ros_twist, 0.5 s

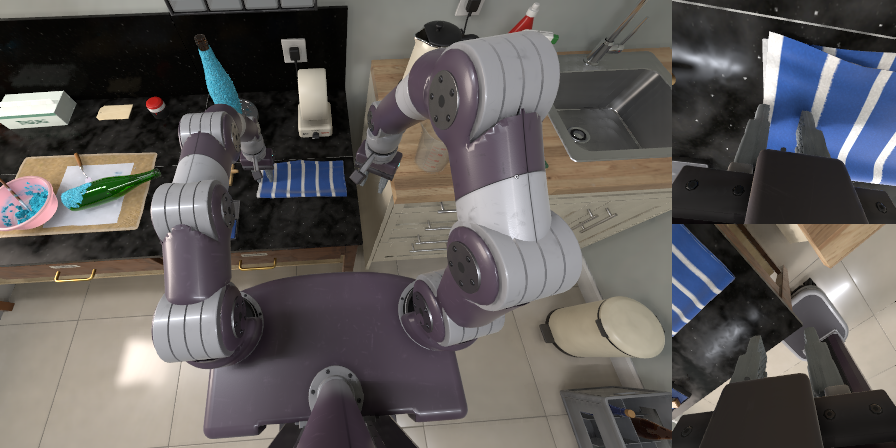R 401 -127 205, 1 0 -100, -50 -87 -1, 40. L 570 203 19, -1 0 -100, -4 -100 0, 30. Camera 4 -4 818, 42 -3 -91, -7 -100 0

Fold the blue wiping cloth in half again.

right_twist: {linear: {x: 0.000, y: 0.000, z: 0.000}, angular: {x: 0.00, y: 0.00, z: 0.00}}
right_gripper: {position: 0.040}
left_twist: {linear: {x: 0.000, y: 0.001, z: -0.009}, angular: {x: 0.00, y: 0.00, z: 0.00}}
left_gripper: {position: 0.030}
